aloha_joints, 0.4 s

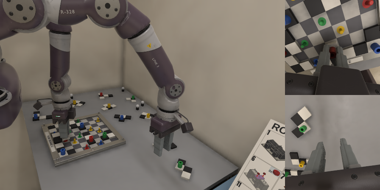R joints 18 52 20 72 0 36 -118, 513 -337 116, 0 1 -100, -99 -17 0, 34. L joints -40 46 30 110 4 -5 5, 280 4 46, 0 1 -100, -53 -85 -1, 15. Torso joints 824. Base. Camera 132 -739 533, 53 75 -39, 83 -55 7
[-0.704, 0.806, 0.516, 1.913, 0.061, -0.092, 0.084, 0.16, 0.318, 0.913, 0.351, 1.248, 0.008, 0.630, -2.065, 0.36, 0.824, 0.000, 0.000, 0.000]

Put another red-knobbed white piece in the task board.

[-0.707, 0.811, 0.521, 1.911, 0.063, -0.101, 0.085, 0.00, 0.318, 0.912, 0.351, 1.250, 0.008, 0.630, -2.065, 0.36, 0.824, 0.000, 0.000, 0.000]
